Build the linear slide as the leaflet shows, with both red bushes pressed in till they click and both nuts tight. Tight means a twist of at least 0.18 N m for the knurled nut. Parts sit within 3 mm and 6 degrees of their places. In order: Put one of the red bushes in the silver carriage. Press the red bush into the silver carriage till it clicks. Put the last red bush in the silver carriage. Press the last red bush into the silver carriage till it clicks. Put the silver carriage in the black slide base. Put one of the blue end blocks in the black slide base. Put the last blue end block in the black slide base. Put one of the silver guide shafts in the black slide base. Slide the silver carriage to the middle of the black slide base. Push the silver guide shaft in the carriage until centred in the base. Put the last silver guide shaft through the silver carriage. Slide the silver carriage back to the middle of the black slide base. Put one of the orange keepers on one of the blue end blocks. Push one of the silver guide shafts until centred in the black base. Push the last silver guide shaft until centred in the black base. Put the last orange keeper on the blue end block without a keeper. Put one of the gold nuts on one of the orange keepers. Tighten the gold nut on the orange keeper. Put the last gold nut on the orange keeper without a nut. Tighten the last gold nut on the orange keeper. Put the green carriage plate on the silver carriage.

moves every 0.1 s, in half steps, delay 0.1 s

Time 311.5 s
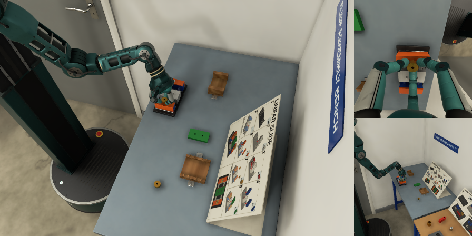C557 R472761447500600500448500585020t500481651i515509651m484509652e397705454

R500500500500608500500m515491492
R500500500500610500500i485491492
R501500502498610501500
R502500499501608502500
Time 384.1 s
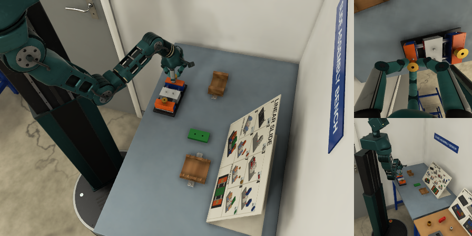C557 R483757475500600500412500453020t500481652i515509652m485509651e419708422

Rt500509496i487493494m513493494
R500500500500500500500
hold
Ri487493493m513493493
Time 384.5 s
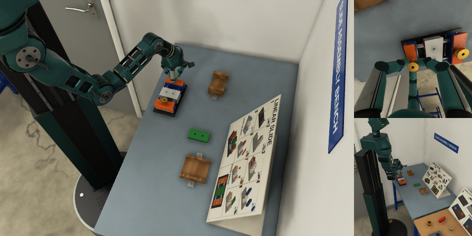C557 R483757474500600500412500453020t500481652i516509652m484509652e419708422

hold
hold
R498506501498500504500
R498516504498500510500t500508497i488494494
R500520503
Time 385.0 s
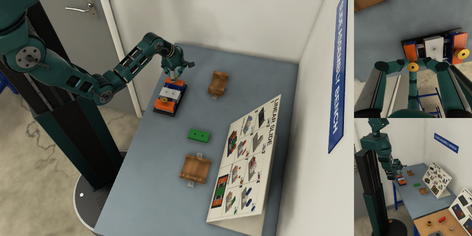C557 R483758475498600500412498453020t500481652i516509652m484509652e421708423

R500520500
R500514500500500500500t500509496i487493494
Rt500508496i488494494m512494494
Rt500509496i486493493m513493493
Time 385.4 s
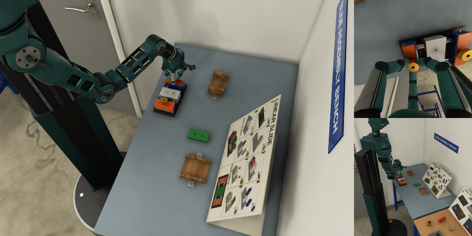C557 R482761475495600499412495453020t500482652i516509652m484509652e421707423

Rt500510496i484492492m515492492
Rt500512495i482490490m518490490
hold
Rm518490490
Ri482490490m517491490
hold
R501500502500506500500t500511495i483491491m517491491
R501500502500512500500
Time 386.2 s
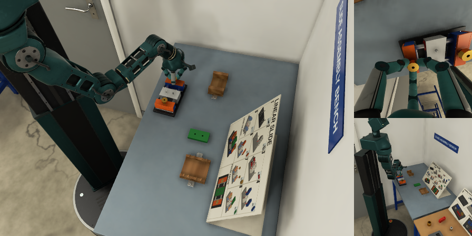C557 R482761475496600499412496453020t500482652i516509652m484509652e421708423

R501500502500524500500
R501500502500534500500
R501500502500540500500
R501500502500540500500
